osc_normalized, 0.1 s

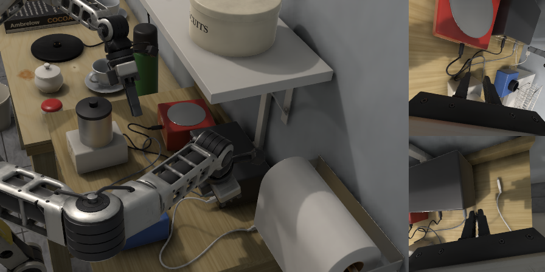R 536 -266 86, 28 27 -92, 12 -96 -24, 7. L 442 49 107, 9 -57 -81, -9 -82 57, 29. Camera 130 -1008 954, 33 69 -64, 92 -38 6

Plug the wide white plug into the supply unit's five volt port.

[-0.087, 0.013, 0.020, 0.119, 0.006, -0.013, 1.00, -0.003, -0.006, 0.000, 0.000, 0.000, 0.000, 0.47]
